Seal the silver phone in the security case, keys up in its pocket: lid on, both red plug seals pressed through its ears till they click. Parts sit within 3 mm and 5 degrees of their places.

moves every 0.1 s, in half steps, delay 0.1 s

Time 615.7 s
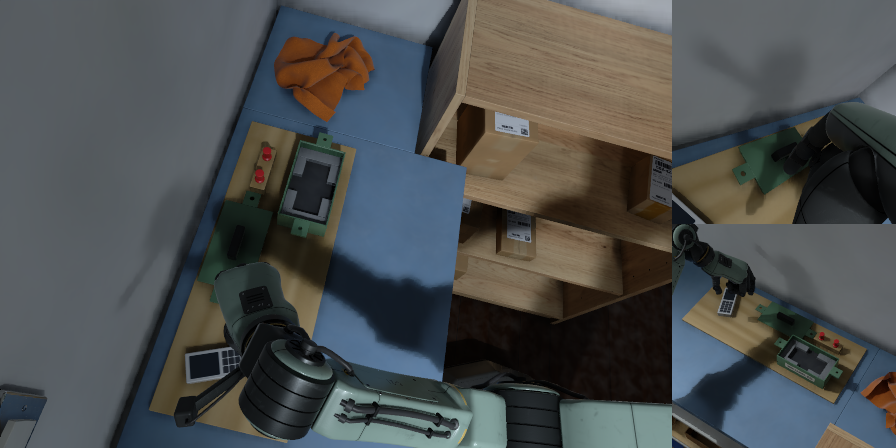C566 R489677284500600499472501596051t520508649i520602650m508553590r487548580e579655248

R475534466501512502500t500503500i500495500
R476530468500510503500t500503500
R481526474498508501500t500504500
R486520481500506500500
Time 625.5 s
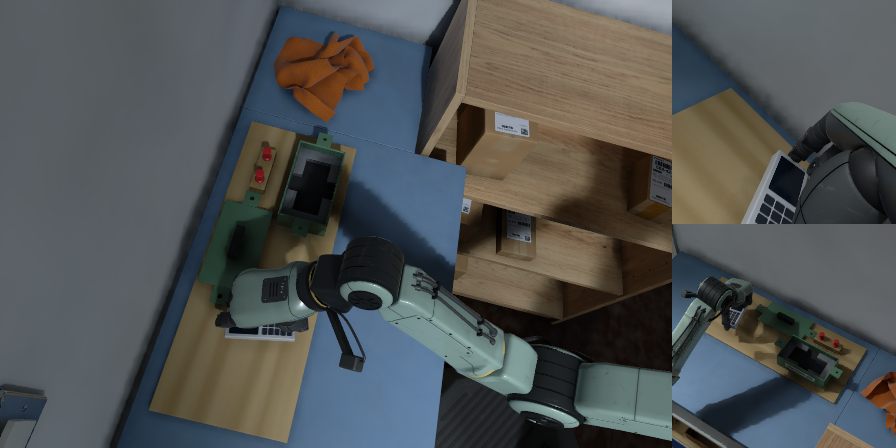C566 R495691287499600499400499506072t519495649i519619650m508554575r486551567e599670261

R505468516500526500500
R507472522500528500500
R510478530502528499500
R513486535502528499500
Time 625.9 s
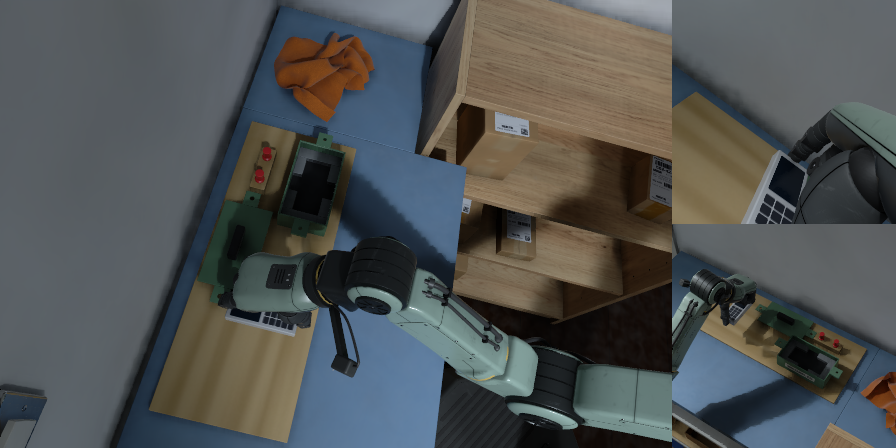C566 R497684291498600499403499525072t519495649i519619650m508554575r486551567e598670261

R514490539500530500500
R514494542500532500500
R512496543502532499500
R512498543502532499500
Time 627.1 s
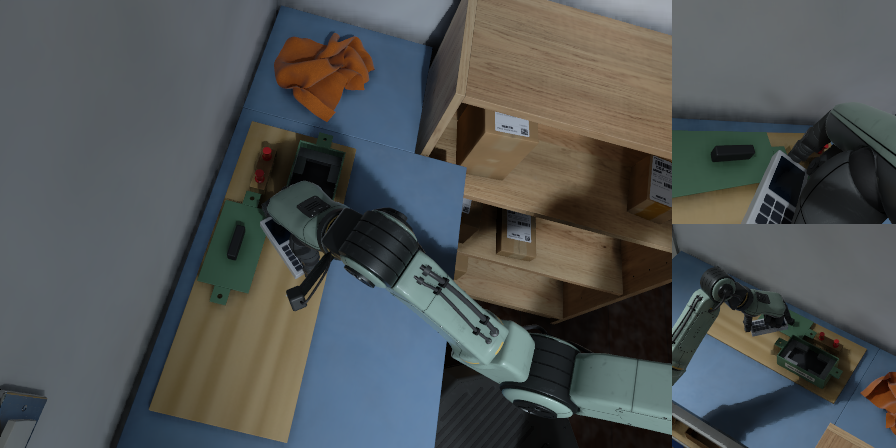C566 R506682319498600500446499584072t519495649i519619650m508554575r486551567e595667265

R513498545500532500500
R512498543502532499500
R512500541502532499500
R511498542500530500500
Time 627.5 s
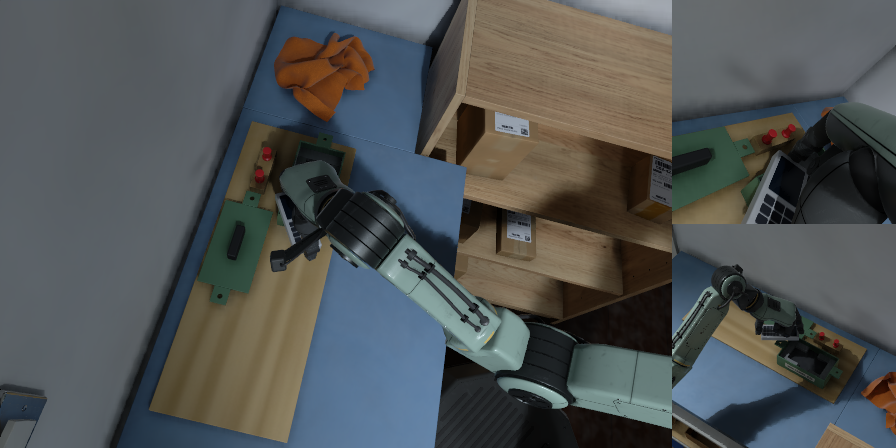C566 R509682329499600500470499595072t519495649i519619650m508554575r486551567e592663268

R511498542500530500500
R512496541502530499500
R512498536502528499500
R510496535500526500500
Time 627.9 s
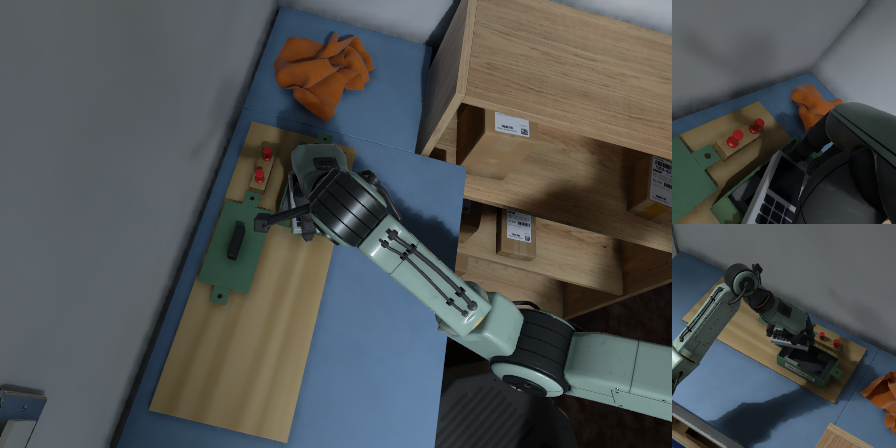C566 R512682338499600501493499600072t519495649i519619650m508554575r486551567e589658272

R511498532500524500500
R511500532500524500500
R509502528500522500500
R509500526502518499500
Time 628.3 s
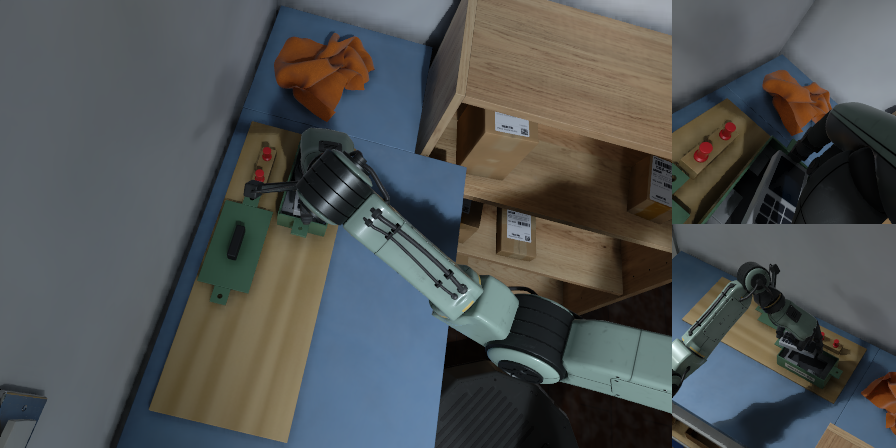C566 R514682345499600500512500599072t519495649i519619650m508554575r486551567e586653276

R509504523502514499500
R507506520500508500500
R506510515
R504512509501500502500
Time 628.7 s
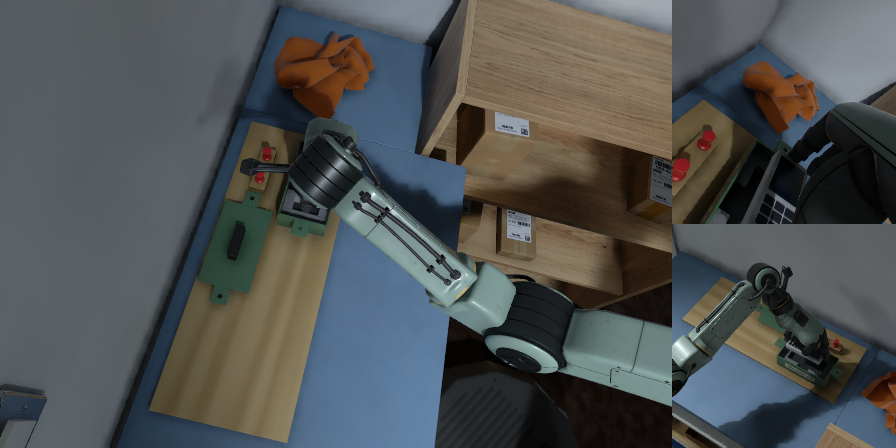C566 R516683350500600501523499597072t519495649i519619650m508554575r486551567e584650279

R502514503
R500512500
R498510501
R498506501
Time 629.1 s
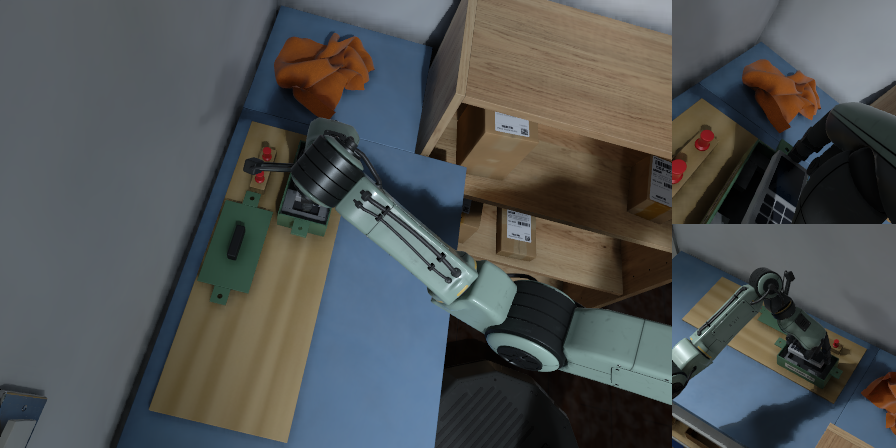C566 R517686351499600501523499597072t519495649i519619650m508554575r486551567e585651279

R498502501
R500500500
hold
hold
R500502500
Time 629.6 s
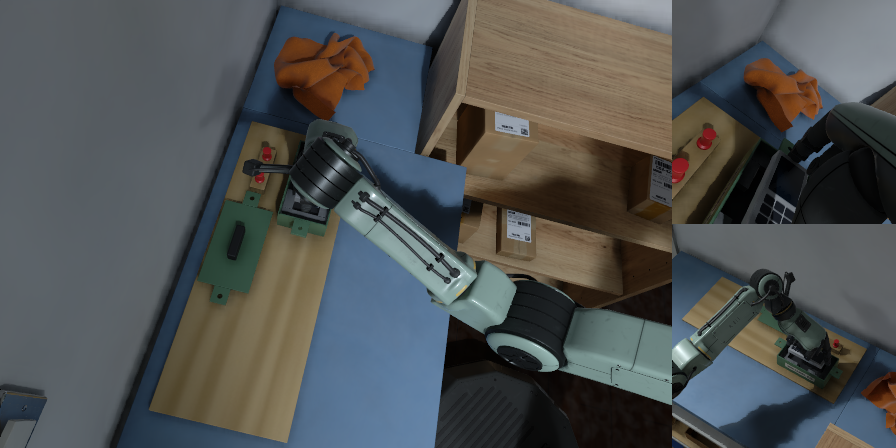C566 R516687351499600501523499597072t519495649i519619650m508554575r486551567e585651279

R500504500
R502506499
R502508499
R500512500
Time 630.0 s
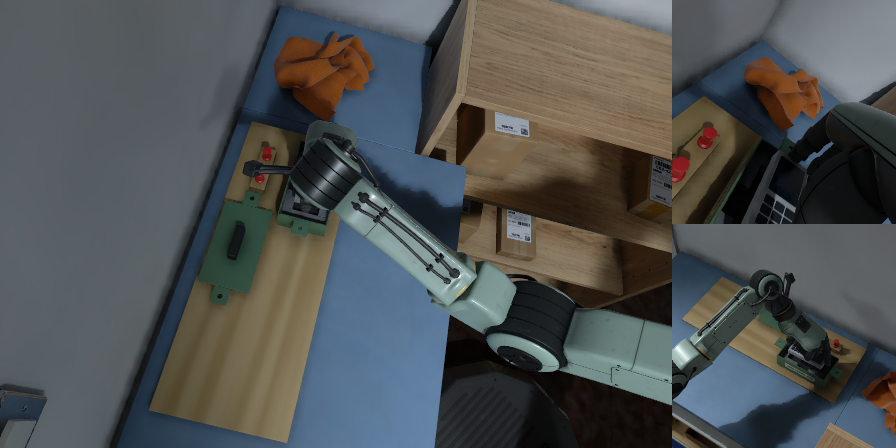C566 R516688351499600501523499597072t519495649i519619650m508554575r486551567e585651279

R500514500
R500516500
R500516500
R500512500
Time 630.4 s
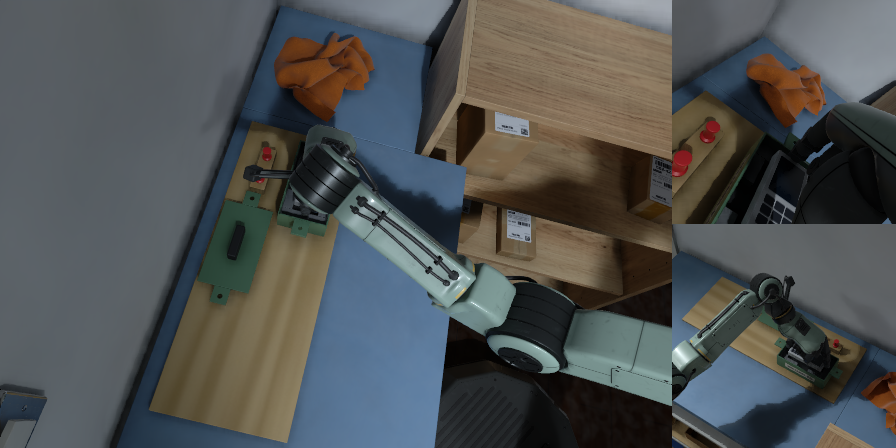C566 R516691351499600501523499597072t519495649i519619650m508554575r486551567e586652278

R500510500
R500506500
R500504500
hold
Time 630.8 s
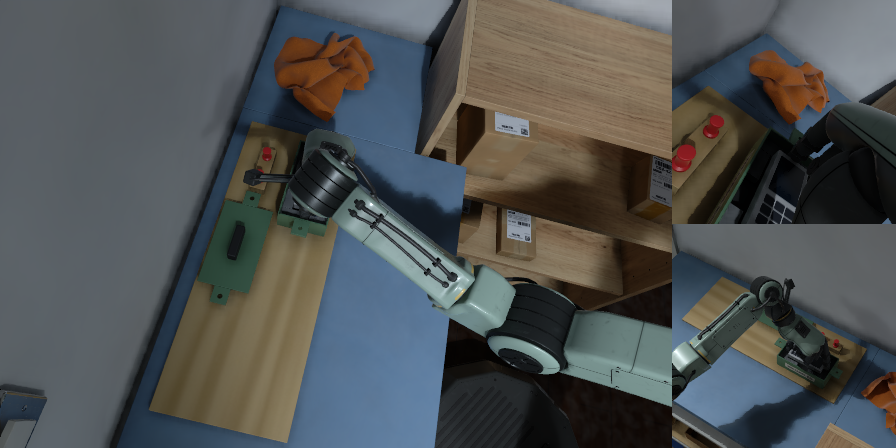C566 R516693351499600501523499597072t519495649i519619650m508554575r486551567e586652278

hold
hold
R500500500
R500502500
R500504500
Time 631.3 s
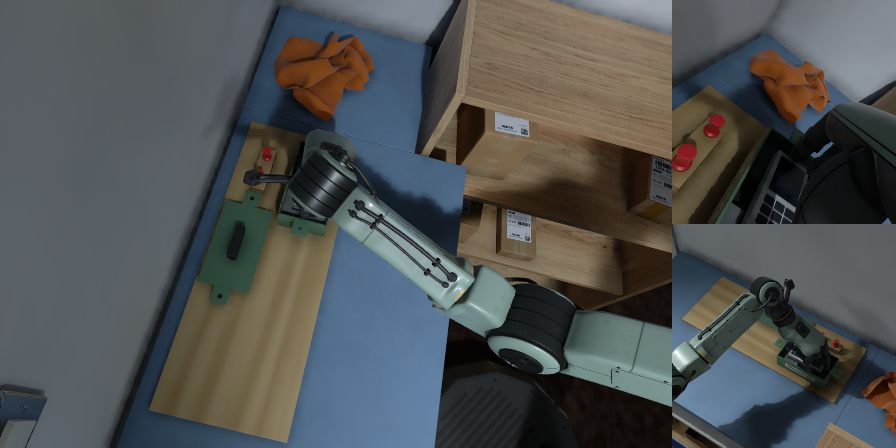C566 R516694352499600501523499597072t519495649i519619650m508554575r486551567e586652278

R500506500
R500504500
R500502500t499518501i501483503
hold
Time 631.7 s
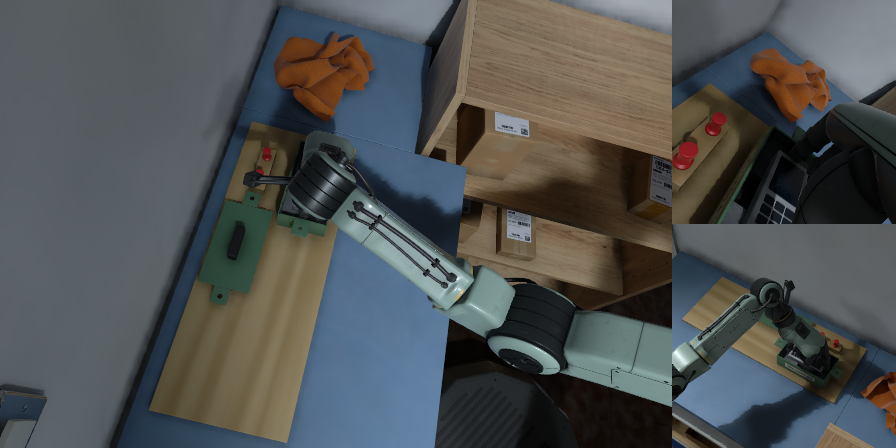C566 R516695352499600501523499597072t519495649i519619650m508554575r486551567e586653278

hold
R501502502t500509501i500492502
Rt500500501i499500500
Ri500501500
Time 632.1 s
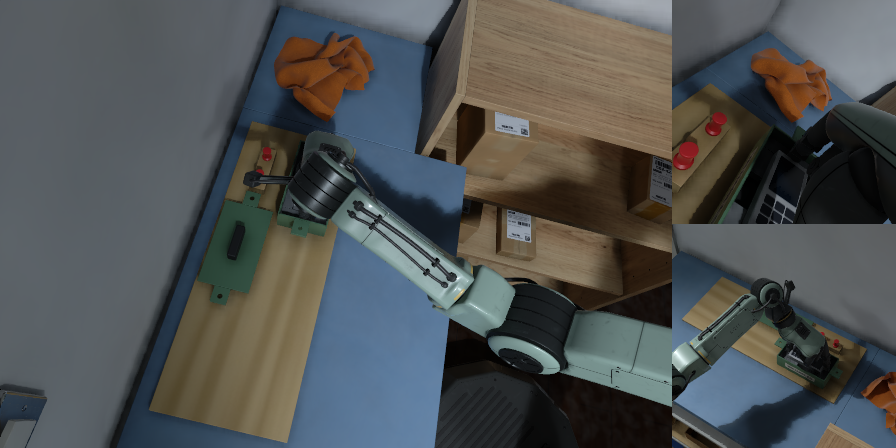C566 R516695352499600501523499597073t519495648i520620650m508554575r486551567e586653278

Rt500499500
Ri500501500
Rt500499500
Rt500497500
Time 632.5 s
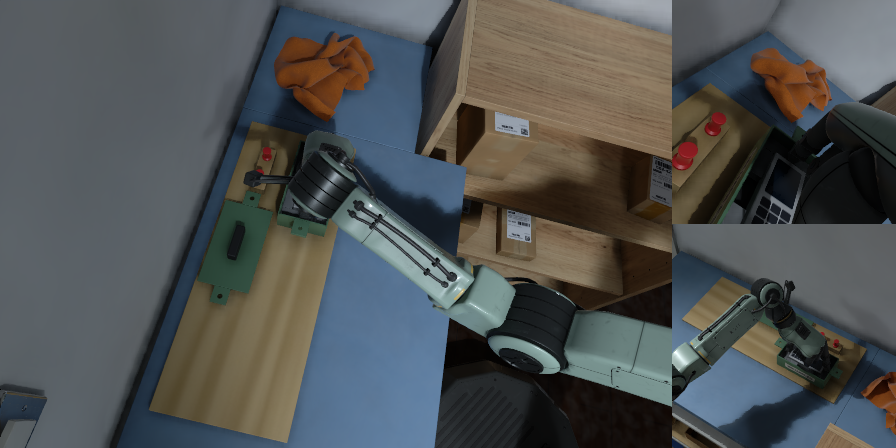C566 R516695352499600501523499597075t519494648i520621650m508554575r486551567e586653278

hold
Rt500497500
hold
hold
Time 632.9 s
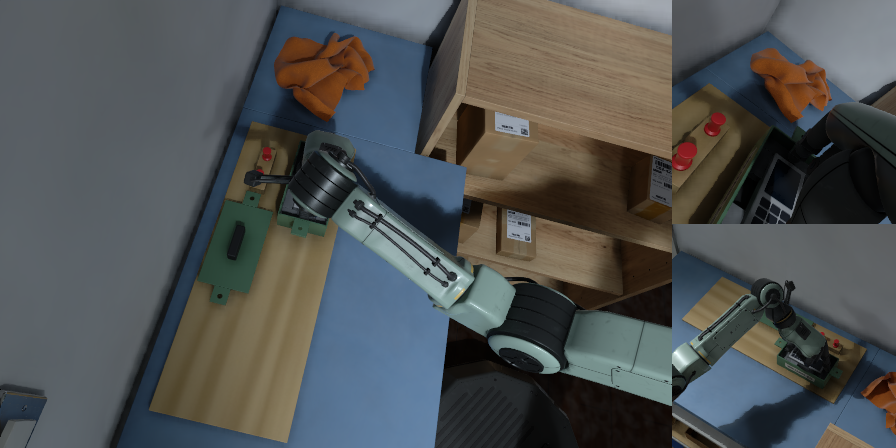C566 R516695352499600501523499597077t519492649i519621650m508554575r486551567e586653278

R500500497
R500498497
R500496500t500498500
R500492500
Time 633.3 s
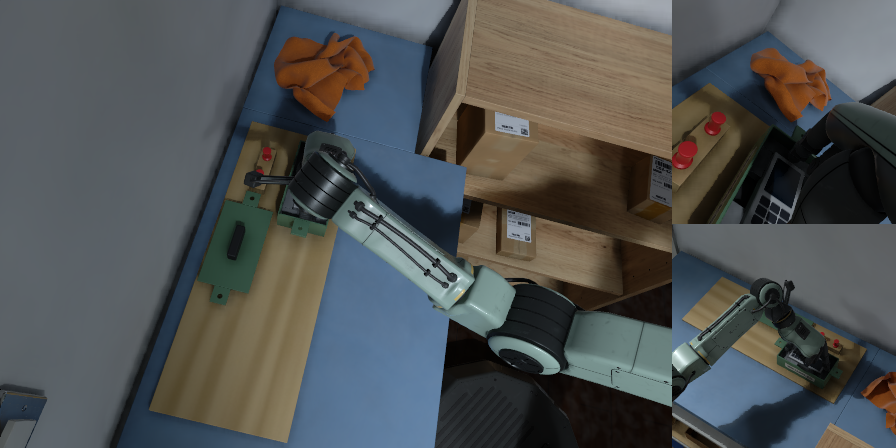C566 R516695351499600501523499597078t519491649i519621650m508554575r486551567e586653278

R500488500
R499484498
R500482500t500499500
R500478500i500499500m500499514r500497512
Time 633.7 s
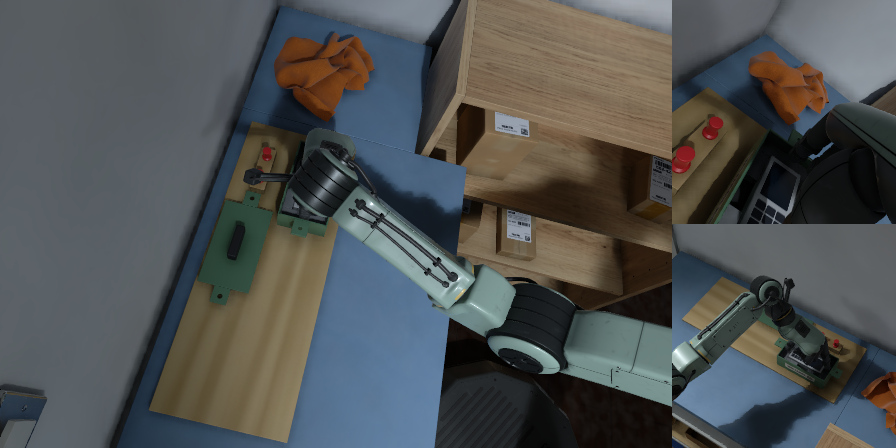C566 R516692351499600501523499597077t519491649i519621650m508554575r486551567e586652278

R500476500i500501500m500499510r500498509
R502474499500498500500t501500500i500499500m500499512r500498510
R500474497499488498500i500502499r500500504
R496474498499480498500t500505502i500497501m500500502r500500502
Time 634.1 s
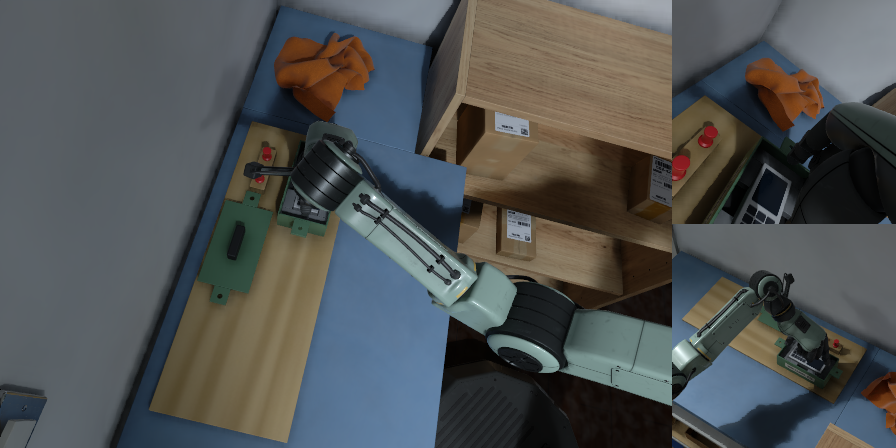C566 R516687351499600501521499598075t519491649i520617651m508552588r487549578e585652279

R490474493500474500500t500502500i500504499m500500501r500500501
R486476488500472500500t500505500i500502499
R481482481500470500500t500503500i500501499
R476486478500468500500t500503499i500498499
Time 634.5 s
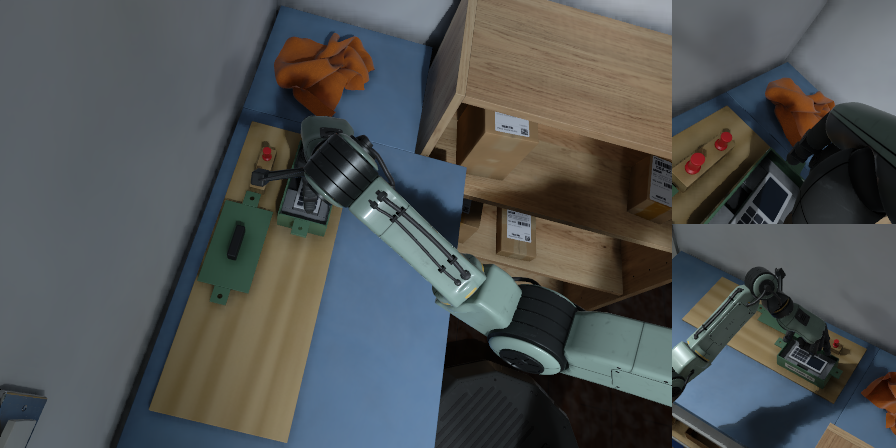C566 R514681349499600501501499600070t520495650i520617651m508552590r487548580e587653278

R472492476500466500500t500501499i500497499
R471498477500466500500t500503500i500496500
R471502477498466501500t500505500i500494500
R469502475498466501500i500494500
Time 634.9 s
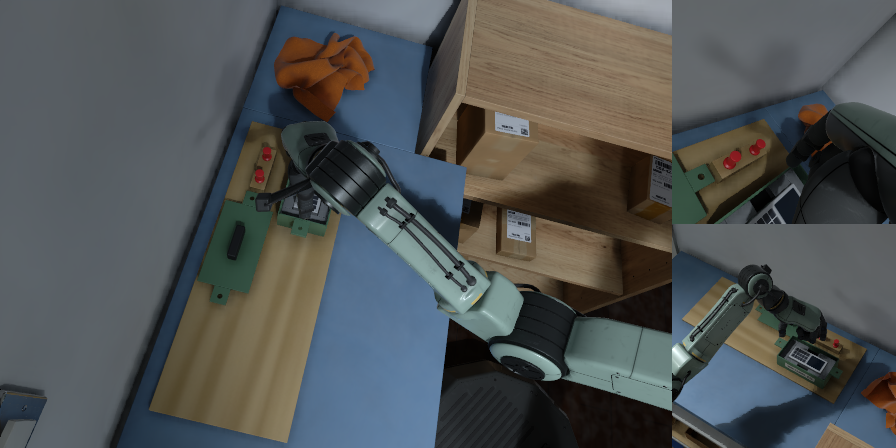C566 R508680344500600501475499597065t520498649i520613650m508552590r487548580e588655277

R469502475500464500500t500504500i500495500
R469502475500464500500t500504500i500495500
R468500474498464501500t500504500i500495500
R467500472498464501500t500504500i500495500
